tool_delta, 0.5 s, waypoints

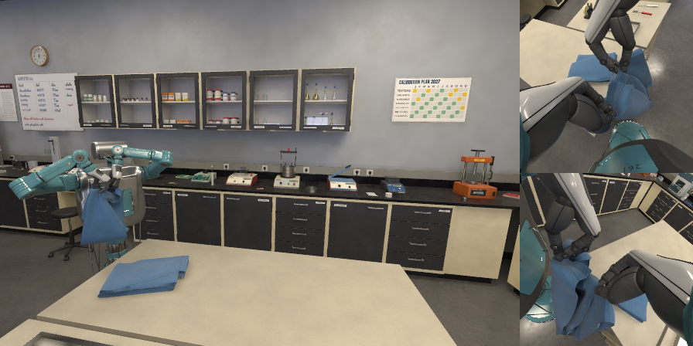R -897 355 1341, -30 93 21, 94 24 25, 0, tips 20 38 124, 22 53 125, 6 46 125. L -910 356 1448, -49 87 6, -68 -43 59, 0, tips 8 -42 122, 21 -45 124, 4 -58 124. Base. Camera 778, 0 18 98, 100 -1 0

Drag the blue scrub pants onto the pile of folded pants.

R500500499t499526488i498482492m500492495 L500500499500500500500t510477489i498517491m500507497 B533408630
